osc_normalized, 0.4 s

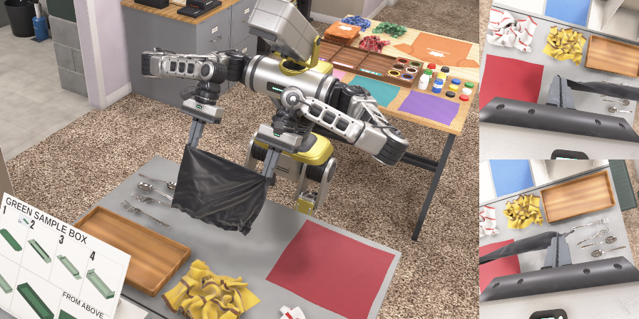R 472 -107 1142, 48 -1 -88, -1 -100 1, 2. L 474 138 1142, 47 -2 -88, -1 -100 2, 2. Base. Camera 1433 566 1952, -71 -38 -59, -50 86 5

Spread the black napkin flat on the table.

[0.048, -0.013, 0.045, 0.005, -0.029, 0.000, 1.00, 0.054, -0.009, 0.045, -0.009, -0.033, 0.000, 1.00, 0.000, 0.000, 0.000]
